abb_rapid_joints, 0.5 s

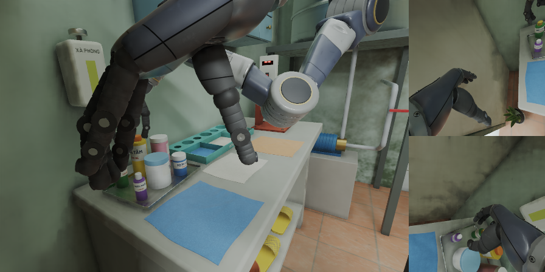R joints -25 56 43 74 -21 -82 -28, 647 -166 186, 0 0 -100, 99 17 0, 47, tips 15 15 124, 24 78 126, 6 78 125, -10 40 66, -21 39 59. L joints 41 68 -69 110 42 -96 53, 502 143 244, 0 0 -100, -100 0 0, 96, tips 15 12 123, 21 -106 124, 4 -106 125, -13 -107 122, -28 -104 102. Torso joints 565. Base. Camera 488 307 312, -4 -96 -29, -100 6 -5
T_ROB_R: MoveAbsJ [-25.5,55.8,43.3,73.7,-20.5,-82.3,-27.8], vmax, fine, tool0;
T_ROB_R: g_MoveTo 47.4;
T_ROB_R: Set_thumb [15.2,15.3,124.4];
T_ROB_R: Set_index [23.8,77.6,125.7];
T_ROB_R: Set_middle [6.3,77.8,125.4];
T_ROB_R: Set_ring [-9.7,40.1,66.1];
T_ROB_R: Set_little [-21.1,39.2,59.3];
T_ROB_L: MoveAbsJ [40.5,67.9,-69.1,110.4,42.3,-95.6,52.9], vmax, fine, tool0;
T_ROB_L: g_MoveTo 96.0;
T_ROB_L: Set_thumb [15.1,12.0,123.1];
T_ROB_L: Set_index [21.1,-105.7,124.2];
T_ROB_L: Set_middle [4.0,-106.2,125.3];
T_ROB_L: Set_ring [-12.5,-106.9,121.5];
T_ROB_L: Set_little [-28.1,-104.4,102.2];
Set_torso [564.8];
Set_base [0.0,0.0,0.0];

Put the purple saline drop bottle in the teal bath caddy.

T_ROB_R: MoveAbsJ [-25.6,47.2,45.3,69.7,-15.1,-71.6,-28.7], vmax, fine, tool0;
T_ROB_R: g_MoveTo 46.5;
T_ROB_R: Set_thumb [15.3,16.3,124.4];
T_ROB_R: Set_index [23.8,77.9,125.7];
T_ROB_R: Set_middle [6.1,77.3,125.4];
T_ROB_R: Set_ring [-9.7,40.6,66.2];
T_ROB_R: Set_little [-20.9,39.1,59.5];
Set_base [0.1,0.1,0.0];
